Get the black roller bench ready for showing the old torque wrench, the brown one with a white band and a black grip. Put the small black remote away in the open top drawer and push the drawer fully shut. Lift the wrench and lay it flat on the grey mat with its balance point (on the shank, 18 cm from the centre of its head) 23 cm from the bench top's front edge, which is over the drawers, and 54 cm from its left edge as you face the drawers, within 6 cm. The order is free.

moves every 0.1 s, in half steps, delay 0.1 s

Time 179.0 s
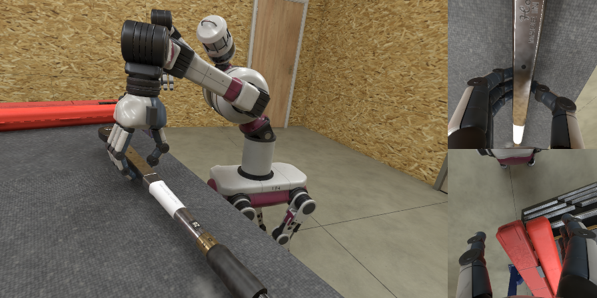C520 R440532517503600501532500405126t500425645i523574647m500574647r477574647e429482595 L461555370492599493578510562022t500521644i523481646m500481647r477481647e464504452

L502484502
hold
L502488502
hold
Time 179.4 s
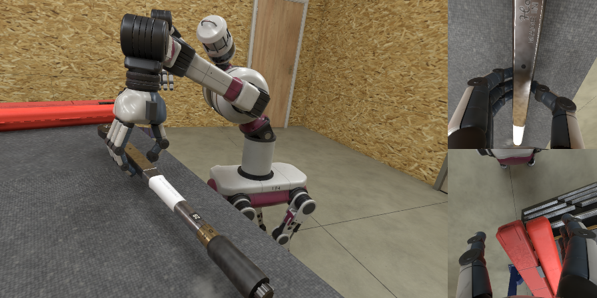C520 R440532517503600501532500405126t500425645i523574647m500574647r477574647e429482595 L461553370492599493578510562022t500521644i523480646m500481647r477481647e464503452

hold
hold
hold
hold
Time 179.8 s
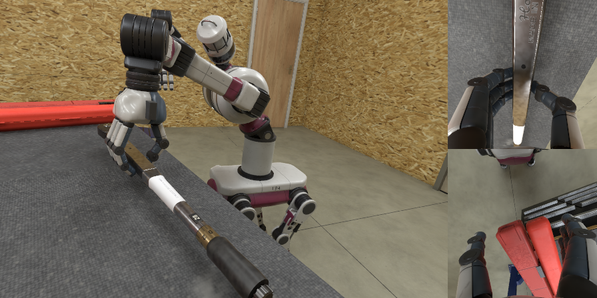C520 R440532517503600501532500405126t500425645i523574647m500574647r477574647e429482595 L461553370492599493578510562022t500521644i523481646m500481647r477481647e464503452

hold
hold
L503488505
hold
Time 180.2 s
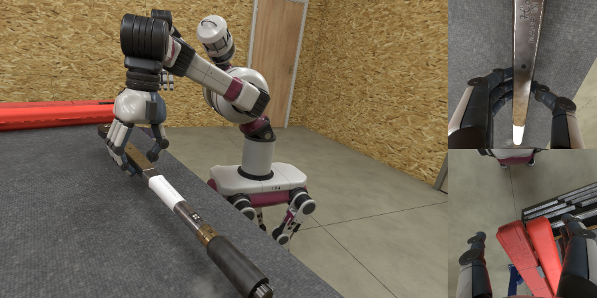C520 R440532517503600501532499405126t500425645i523574647m500574647r477574647e429482595 L461553370492599493578510562022t500521644i523481646m500481647r477481647e464503452

L501486504
Le498504500
hold
hold
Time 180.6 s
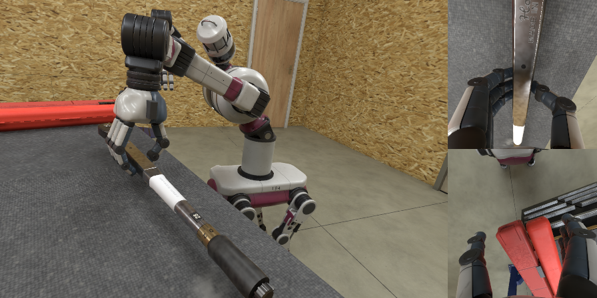C520 R440532517503600500532499405126t500425645i523574647m500574647r477574647e429482595 L461553370492599493578510562022t500521644i523481646m500481647r477481647e464504453

L500484502
L499478504
L497470504
L495462503
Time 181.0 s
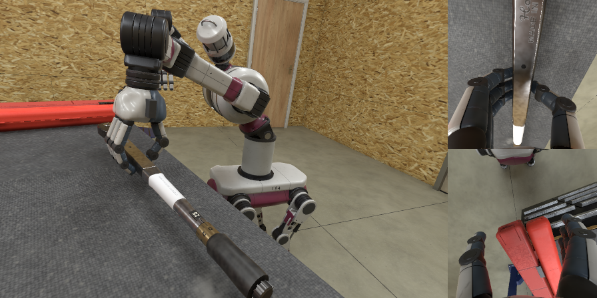C520 R440532517503600501532499405126t500425645i523574647m500574647r477574647e429482595 L461552370492599493578510562022t500521644i523481646m500481647r477481647e464504452

L494458503
L492460503
L483466504498502500500
L475472503
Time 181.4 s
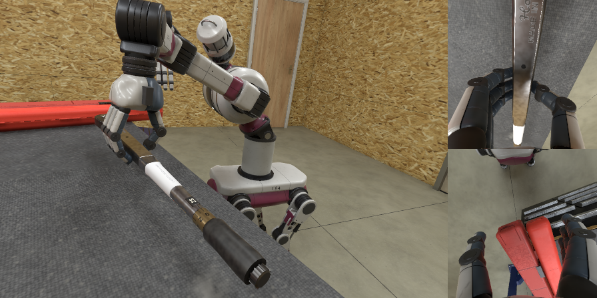C520 R440532517503600500532499405126t500425645i523574647m500574647r477574647e429482595 L459546370492599493578510562022t500521644i523481646m500481647r477481647e465501452

L469480504
L467486504500502502500t500481492r500510496
L465490503
L465490503500502500500
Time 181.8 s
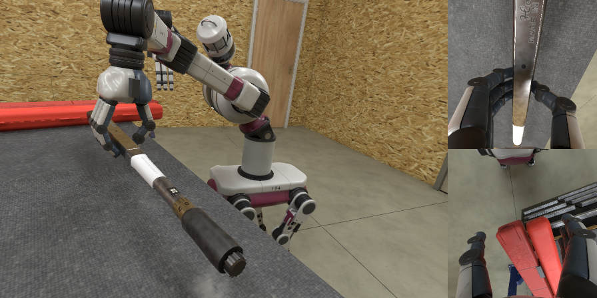C520 R440532517503600501532499405126t500425645i523574647m500574647r477574647e429482595 L453544370492599493579511561022t500521644i523481646m500481647r477481647e466501452

L465488503
L465488505e499510494
L465490505500502502500
L465492503
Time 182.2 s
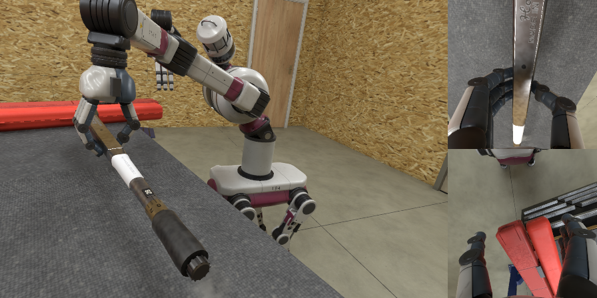C520 R440532517503600500532499405126t500425645i523574647m500574647r477574647e429482595 L445544371492599493579510560022t500521644i523481646m500481647r477481647e466503451

L465490503498502500500
L465488503498502500500
L465488505
L465488505500502502500
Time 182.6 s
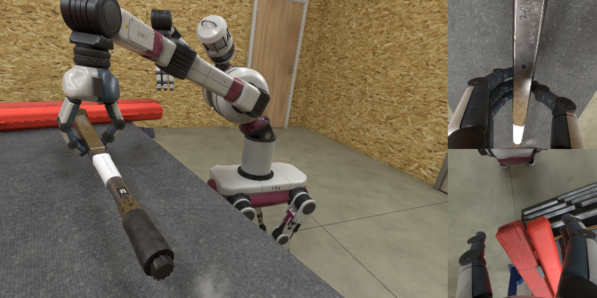C520 R440532517503600500532499405126t500425645i523574647m500574647r477574647e429482595 L437545371492599493580511559022t500521644i523481646m500481647r477481646e466505449

L467490504
L471494502500502500500
L477504503
L483510504
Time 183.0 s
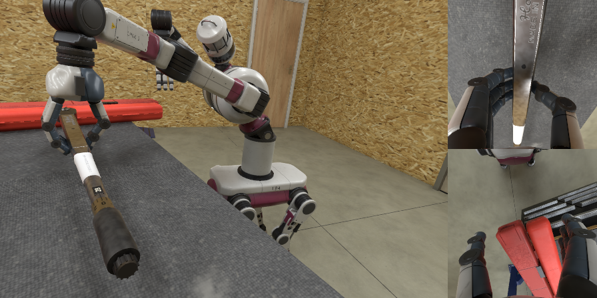C520 R440532517503600500532499405126t500425645i523574647m500574647r477574647e429482595 L430545371492599493581510558022t500521644i523481646m500481647r477481646e467507445

L490516503
L495520503498502502500
L498520502
L497514504
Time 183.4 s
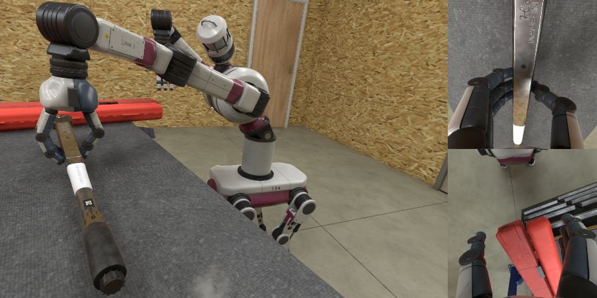C520 R440532517503600501532499405126t500425645i523574647m500574647r477574647e429482595 L427551371492599493581511557022t500521644i523481646m500481647r477481646e466510445

L499504504500500500500
L501498504e495512503
L502494502e498510502
Le500504498
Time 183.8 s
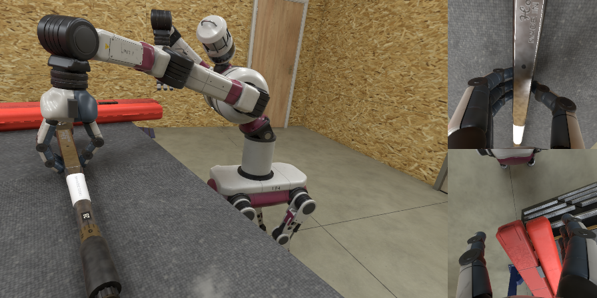C520 R440532517503600500532499405126t500425645i523574647m500574647r477574647e429482595 L427556371491599493582511557022t500521644i523481646m500481647r477481646e464513446

L502488502
hold
hold
hold
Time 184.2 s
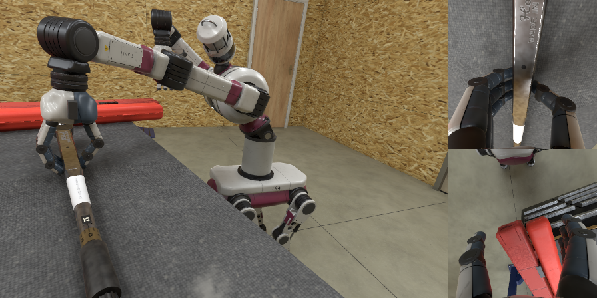C520 R440532517503600500532499405126t500425645i523574647m500574647r477574647e429482595 L426556371491599493581511557022t500521644i523481646m500481647r477481646e464513446

hold
L502490502
L501492504
L504494503
L504494503
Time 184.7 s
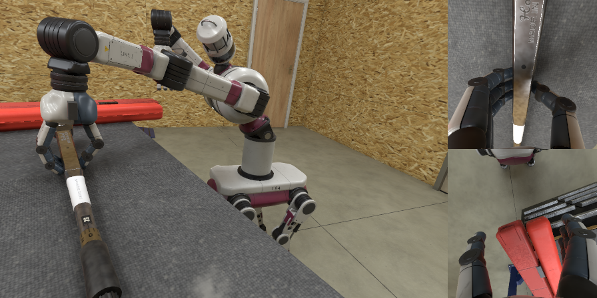C520 R440532517503600501532499405126t500425645i523574647m500574647r477574647e429482595 L426556371491599493581511557022t500521644i523481646m500481647r477481646e464513446

L504492503
L501492504
L501492504
L501492504
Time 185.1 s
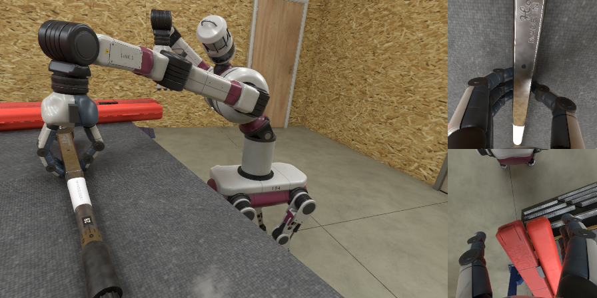C520 R440532517503600501532499405126t500425645i523574647m500574647r477574647e429482595 L427558371491599493581511557022t500521644i523481646m500481647r477481646e463514447

L502490502
L502490502
hold
L501492504
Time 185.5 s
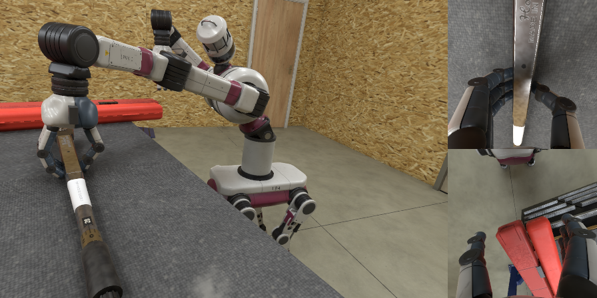C520 R440532517503600501532499405126t500425645i523574647m500574647r477574647e429482595 L426558371492599493581511557022t500521644i523481646m500481647r477481646e463514447

hold
L502492502
L502494502
hold
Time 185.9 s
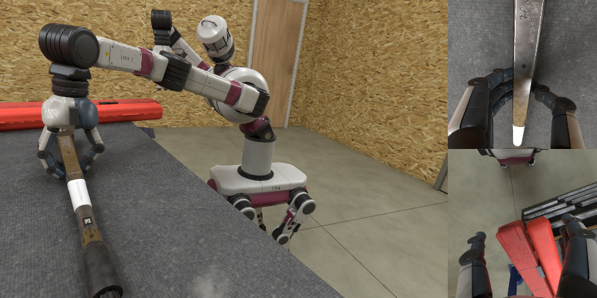C520 R440532517503600500532499405126t500425645i523574647m500574647r477574647e429482595 L426559371492599493582511557022t500521644i523481646m500481647r477481646e463514447

L502496502
L502498502
L502498502i500511495r500510497
L502490502
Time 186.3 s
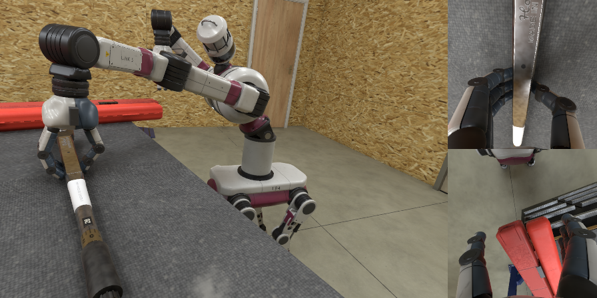C520 R440532517503600500532499405126t500425645i523574647m500574647r477574647e429482595 L426559372491599493581511557022t500520644i523481646m500481647r477481646e463514447

hold
hold
R502498502
hold
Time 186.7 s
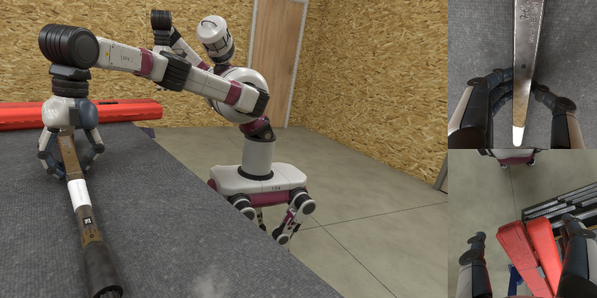C520 R440532517503600500532499405126t500425645i523574647m500574647r477574647e429482595 L427559372492599493581511557022t500520644i523481646m500481646r477481646e463514447

hold
L502488502
hold
Lt500480492i500512496
hold
Lt500481492i500511496
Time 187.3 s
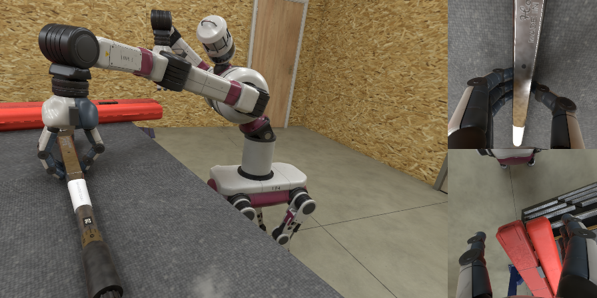C520 R440532517503600500532499405126t500425645i523574647m500574647r477574647e429482595 L427559372492599493581511557022t500521644i523481646m500481646r477481646e463514447

L502498502t500490497i500505499m500505499r500505499
Lt500500499i500499500m500499500r500499500
Lt500502500i500498500m500498500r500498500
Lt500503500i500498500m500498500r500497500
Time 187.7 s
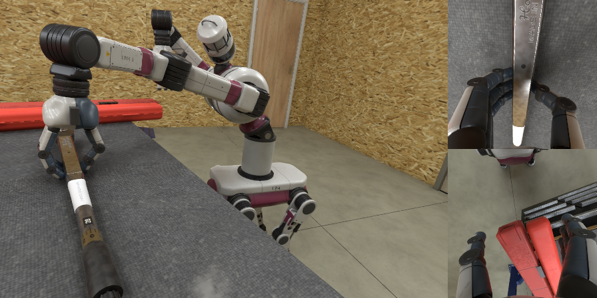C520 R440532517503600500532499405126t500425645i523574647m500574647r477574647e429482595 L427559372491599493581511557025t500522644i523479646m500479647r477479647e463514447

Lt500504500i500497500m500497500r500497500
Lt500509501i500491500m500490500r500491500
Lt500510500i500488500m500488499r500491500
Lt500508500i500492500m500492499
